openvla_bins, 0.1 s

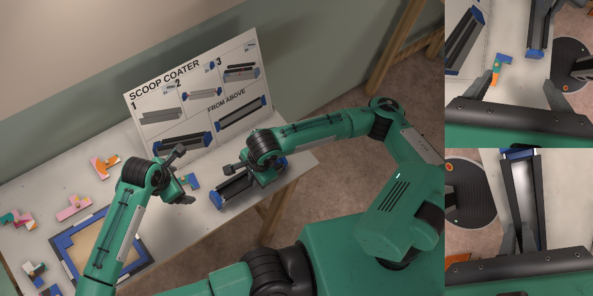R 90 92 1577, -6 45 89, -56 -75 35, 11. L -108 97 1466, 37 18 91, 52 77 -36, 90. Base. Camera 1498, 6 -45 -89

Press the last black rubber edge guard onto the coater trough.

128 128 128 128 128 128 1 128 128 128 128 128 128 208 128 128 128
